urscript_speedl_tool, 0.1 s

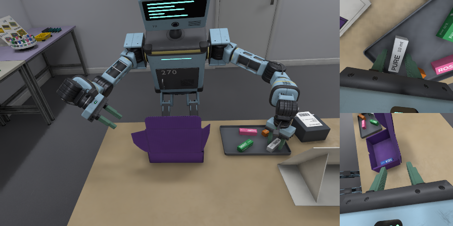R -254 532 680, 73 68 -12, -20 5 -98, 49. L 450 758 729, 0 100 -1, -63 0 78, 44. Base. Camera 782, -4 60 80, 100 6 0

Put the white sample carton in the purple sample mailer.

speedl(in_tool([0.000, 0.000, 0.000, 0.00, 0.00, 0.00]), a=5) # right
rq_move(141) # right
speedl(in_tool([0.000, 0.000, 0.000, 0.00, 0.00, 0.00]), a=5) # left
rq_move(208) # left
set_base([0.000, 0.000, 0.00])
